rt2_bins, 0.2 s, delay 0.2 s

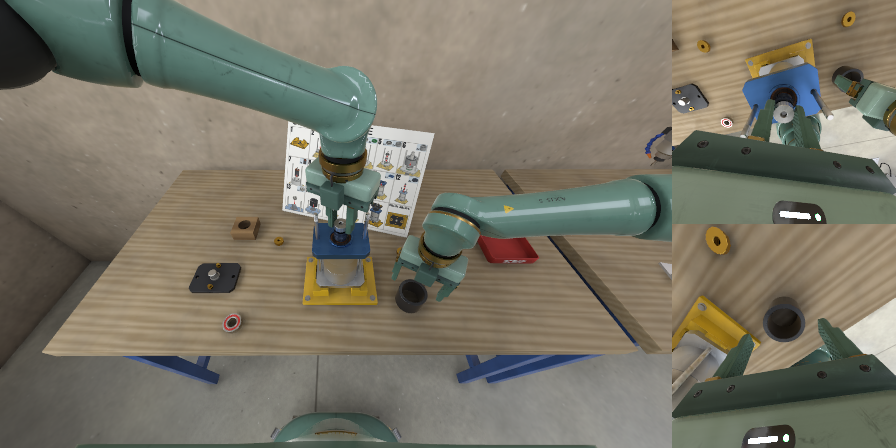R 397 -181 85, 0 0 -100, -50 -87 0, 90. L 452 -10 226, 0 0 -100, -47 -88 0, 27. Base. Head 0 48. Camera 163 0 546, 67 0 -74, 0 -100 0

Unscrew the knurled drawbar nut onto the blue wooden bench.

0 128 128 128 128 128 128 46 128 128 128 128 128 215 255 128 128 128 128 128
